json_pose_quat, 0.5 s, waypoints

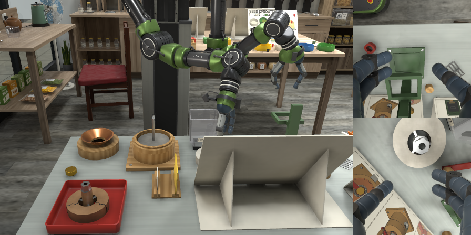R 539 181 878, 0 1 -100, -88 48 0, 53, tips 0 -35 146, 12 35 147, -12 35 146. L 345 454 982, 0 0 -100, 13 99 0, 55, tips 0 37 145, 12 -35 146, -12 -36 146. Base. Camera 1419 -36 1356, -90 6 -43, 6 100 1
{"right": {"position": [0.539, 0.181, 0.878], "rotation": [0.002, -0.509, 0.861, 0.003], "gripper": 0.053, "thumb": [0.000, -0.035, 0.146], "index": [0.012, 0.035, 0.147], "middle": [-0.012, 0.035, 0.146]}, "left": {"position": [0.345, 0.454, 0.982], "rotation": [0.000, 0.063, 0.998, 0.000], "gripper": 0.055, "thumb": [0.000, 0.037, 0.145], "index": [0.012, -0.035, 0.146], "middle": [-0.012, -0.036, 0.146]}, "base": [0.000, 0.000, 0.000]}

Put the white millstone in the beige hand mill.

{"right": {"position": [0.527, 0.171, 0.876], "rotation": [0.002, -0.363, 0.932, 0.003], "gripper": 0.048, "thumb": [0.000, -0.031, 0.145], "index": [0.012, 0.032, 0.146], "middle": [-0.012, 0.032, 0.146]}, "left": {"rotation": [0.000, 0.063, 0.998, 0.001], "index": [0.012, -0.036, 0.146], "middle": [-0.012, -0.035, 0.147]}}
